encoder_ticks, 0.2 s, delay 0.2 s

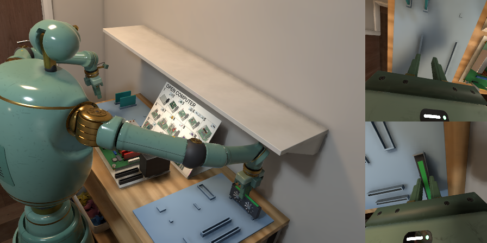R joints 86 59 -95 44 123 -88 -66, 516 -595 75, 0 1 -100, 97 -24 0, 18. L joints 77 65 -73 113 104 -98 64, 485 314 146, 20 -4 -98, -23 -97 0, 29. Torso joints 302. Base. Camera -404 -942 964, 68 51 -53, 66 -75 11
3026,2721,971,2554,3447,1041,1299,18,2921,2785,1220,3330,3228,935,2771,29,302,0,0,2048

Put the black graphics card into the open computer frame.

3052,2739,975,2584,3446,1009,1327,9,2921,2786,1220,3331,3228,935,2771,29,302,0,0,2048
